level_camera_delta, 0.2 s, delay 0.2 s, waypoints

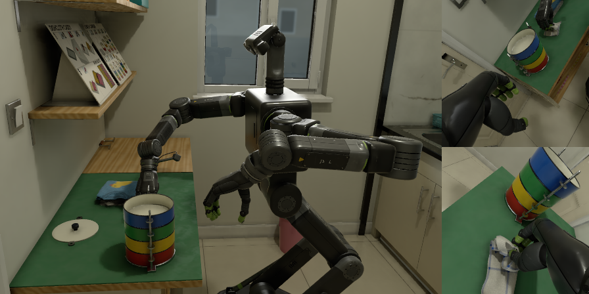R -230 651 1247, 0 100 0, 8 0 -100, 0, tips 16 45 122, 21 57 125, 4 53 124, -12 50 121, -28 52 109. L 34 455 850, -1 100 0, 92 1 -38, 50, tips 15 -15 125, 21 -79 126, 4 -80 125, -13 -79 122, -27 -82 109. Base. Camera 700, 1 31 95, 100 -3 0

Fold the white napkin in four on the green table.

R494506518499500501501t503521489i499483493m501495498r500501500l500500500 L500500500500501500501t500500500i500500500m500500500r500500500l500501500 B500500500
